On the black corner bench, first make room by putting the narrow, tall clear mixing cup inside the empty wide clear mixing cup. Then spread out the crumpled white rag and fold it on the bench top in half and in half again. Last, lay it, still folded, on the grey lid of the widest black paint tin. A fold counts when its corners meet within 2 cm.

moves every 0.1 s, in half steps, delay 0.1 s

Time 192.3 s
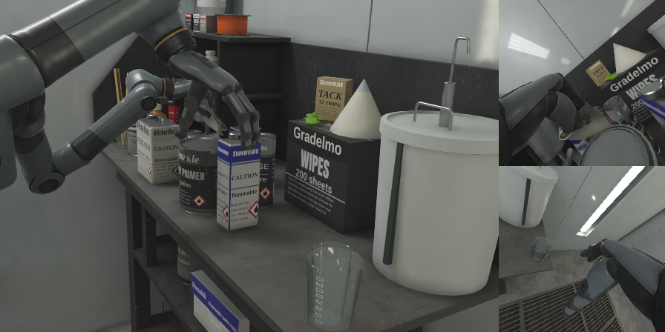C517 R488548450500600501597500474096t517487622i529606623m506607625r482607621e412529389 L473570620558574533435567463001t517471623i523454624m506454624r486457556e365608573

L503516501
L506532504
L504540505
L501538502
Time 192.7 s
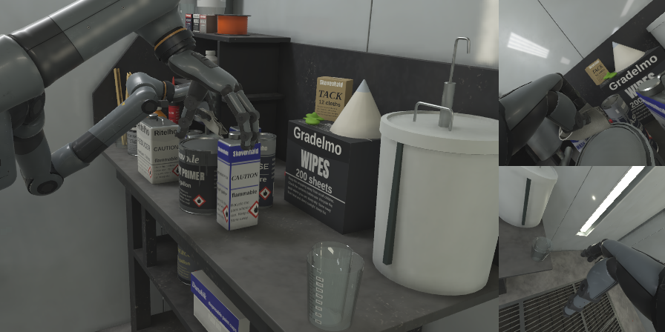C517 R488548450500600501597500474096t517487622i529606623m506607625r482607621e412529389 L474573621558574533435567463001t517471623i523454624m506454624r486457556e365610571

L489536496
L481530489
L478526486
L479526488
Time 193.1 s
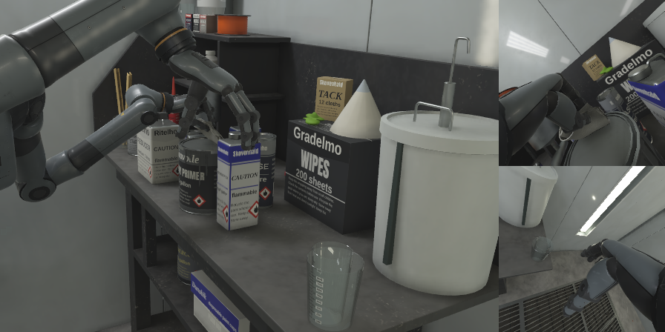C517 R488548451500600501597500474096t517487622i529606623m506607625r482607621e412529389 L472581620558574533435567463001t517471623i523454624m506454624r486457556e361612566

L482526491
L485526492
L488524493
L490522494
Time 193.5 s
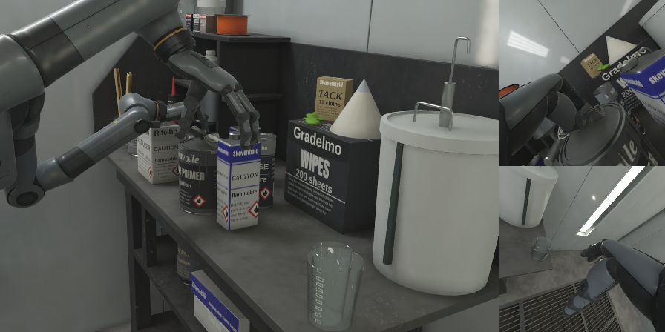C517 R488548450500600501597500474096t517487622i529606623m506607625r482607621e412529389 L468586618558574533435567463001t517471623i523454624m506454624r486457556e356614561

L494514496
hold
hold
hold
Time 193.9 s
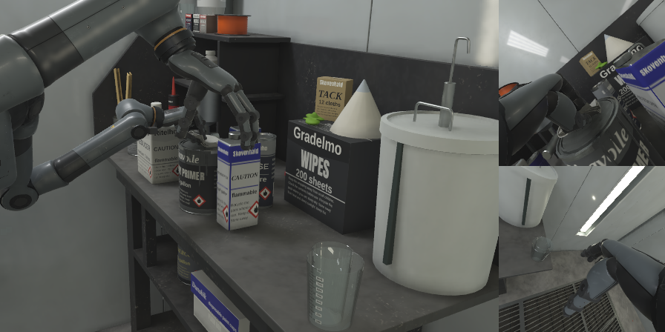C517 R488548450500600501597500474096t517487622i529606623m506607625r482607621e412529389 L467590617558574533435567463001t517471623i523454624m506454624r486457556e354615558

Lt502480494i499508496m500508495
Lt501485496i500502499m500501497r500501503
Lt501493499i501488502m500490500r500501505
Lt500498500i501485501m500485500r500503507
Lt500500501i501487500m500486501r500502507
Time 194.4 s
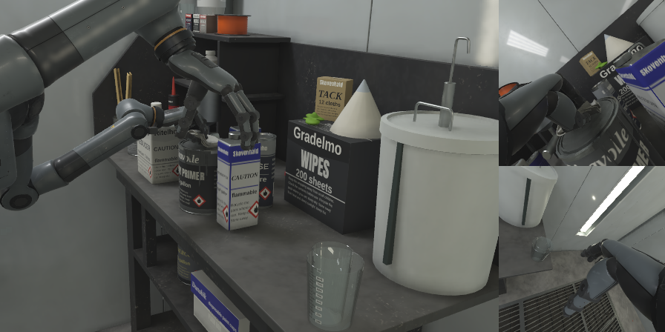C517 R488548450500600501597500474096t517487622i529606623m506607625r482607621e412529389 L467590617558574533435567463004t517468623i524447625m506448624r487459560e354615558

Li501491500r500501505
Li500496500r500499503
Li500499500m500499500
L496498497t500502500i500499500m500498500
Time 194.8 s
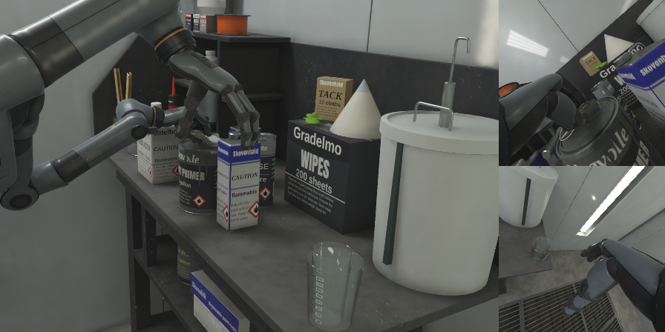C517 R488548450500600501597500474096t517487622i529606623m506607625r482607621e412529389 L467590617558574533435567463017t517469624i525436625m506436625r487460566e354615558

L485494492t500503500i500498500m500498500
L471488485m500498500
L464482480
L464482480e463490493
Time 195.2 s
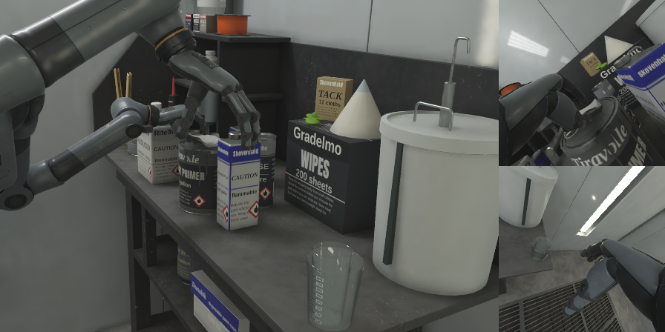C517 R488548450500600501597500474096t517487622i529606623m506607625r482607621e412529389 L463588615558574533435567463021t517472624i525434625m506434625r487459567e351614557

L479490488e497508479
Le540530459
L504500498e565538447
Le573534443
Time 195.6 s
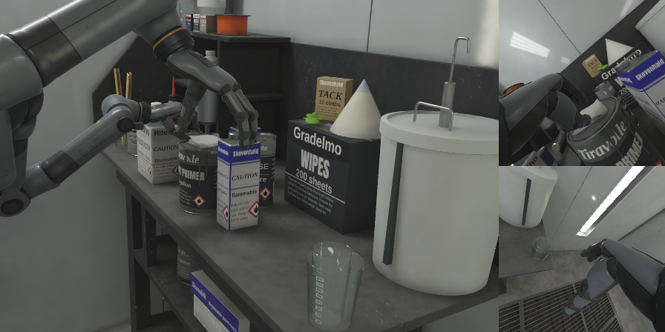C517 R488548450500600501597500474096t517487622i529606623m506607625r482607621e412529389 L459586613558574533436567463022t517472624i525434625m506434625r487459567e351616552

Le577528443
Le580520444
Le581514446
L500498500500500500500e583506447
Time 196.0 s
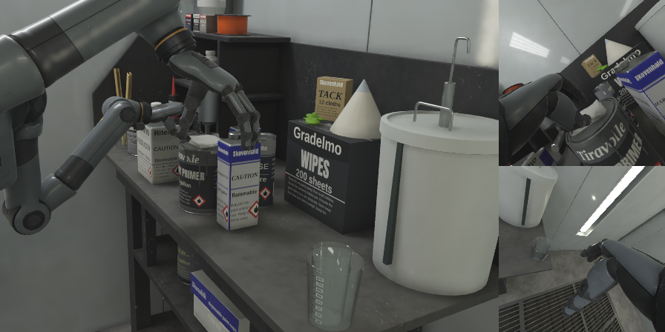C517 R488548450500600501597500474096t517487622i529606623m506607625r482607621e412529389 L459586613558574533435567463022t517472624i525434625m506434625r487459567e367622540

Le588500447
L502500499e587494450
Le588486452
Le587478454
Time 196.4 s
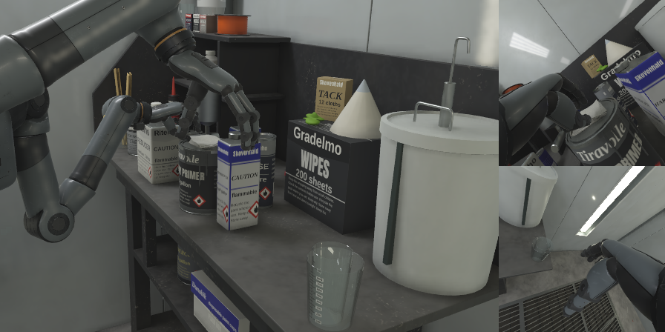C517 R488548450500600501597500474096t517487622i529606623m506607625r482607621e412529389 L459586613559574533436567463022t517472624i525434625m506434625r487459567e385623528

L500498500e585472460
L500498500e586466461
Le583460465
L500498500501500502500e582454468
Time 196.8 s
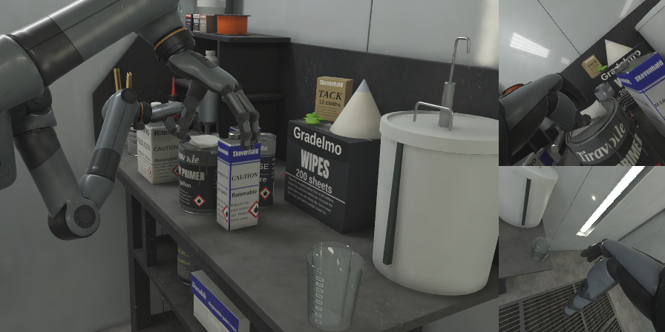C517 R488548450500600501597500474096t517487622i529606623m506607625r482607621e412529389 L459586613559574533436567463022t517472624i525434625m506434625r487459567e403617519

Le580446473
L500498500500500500500e579440476
Le574436478
Le570430484
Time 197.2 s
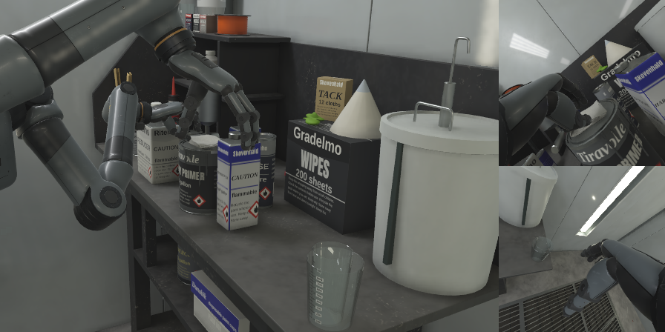C517 R488548450500600501597500474096t517487622i529606623m506607625r482607621e412529389 L459586613559574533436567463022t517472624i525434625m506434625r487459567e421606512

Le567424488
Le563418492
L500498500e560414496
Le554410501
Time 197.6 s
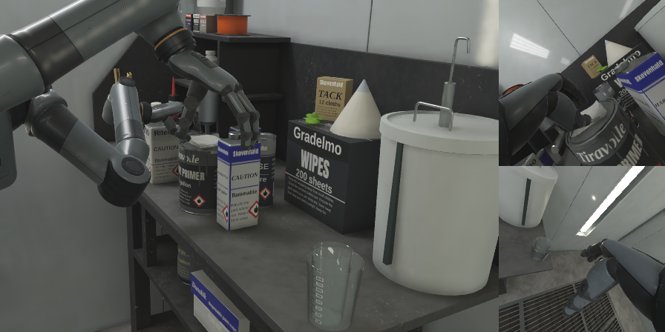C517 R488548450500600501597500474096t517487622i529606623m506607625r482607621e412529389 L459586613559574533436567463022t517472624i525434625m506434625r487459567e435590509

L498498501501500502500e547406506
Le541404511
L492490497t500504500i500496500m500496500e533406513
L476476487496500506500t500510500i501490500m500490500e520428510
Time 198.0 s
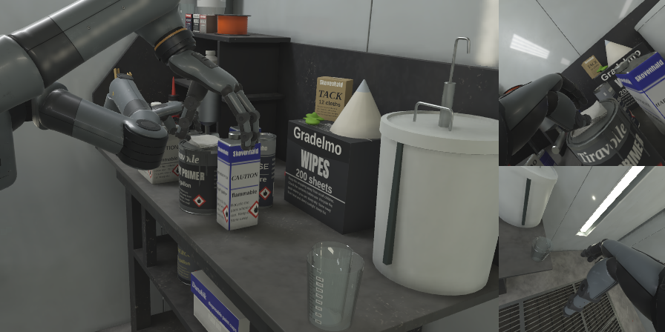C517 R488548450500600501597500474096t517487622i529606623m506607625r482607621e412529389 L459586613558574533435567463022t517472624i525434625m506434625r487459567e446569510

L460460477494500510500t500514500i501487500m500487500e512446506
L452446474493500512500i501490500m500490500e509462505
L455444475494500512500
L465454481494500510500
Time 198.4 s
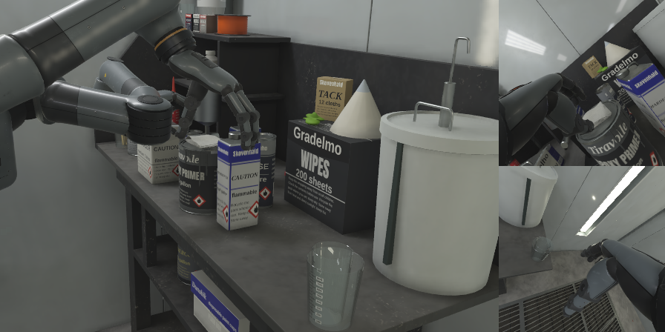C517 R488548450500600501597500474096t517487622i529606623m506607625r482607621e412529389 L451577608553579530431561461048t517486624i526421625m506421625r487459567e449556512

L479470488
hold
L498498501
hold
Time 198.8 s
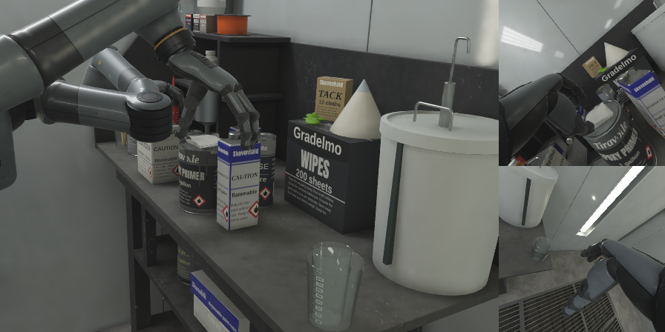C517 R488548450500600501597500474096t517487622i529606623m506607625r482607621e412529389 L447572605550582528429558459050t517487624i527420625m506420625r487459567e449555513

hold
hold
hold
hold
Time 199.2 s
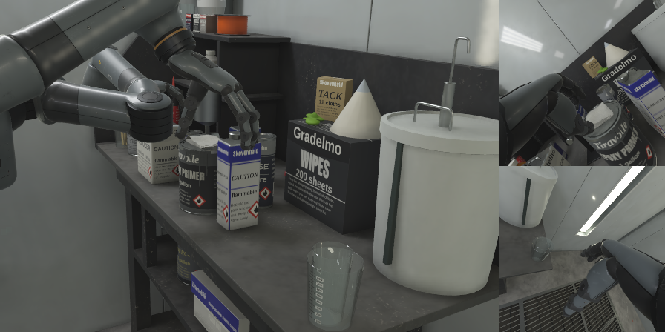C517 R488548450500600501597500474096t517487622i529606623m506607625r482607621e412529389 L446572606550582528429558460050t517487624i527420625m506420625r487459567e449555513

hold
hold
hold
hold
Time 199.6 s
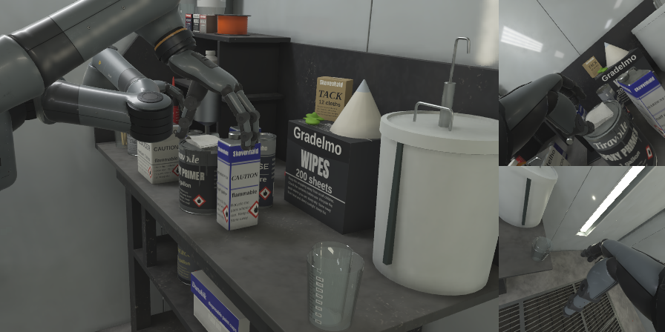C517 R488548450500600501597500474096t517487622i529606623m506607625r482607621e412529389 L447572606550582528429558460050t517487624i527420625m506420625r487459567e449555513

done
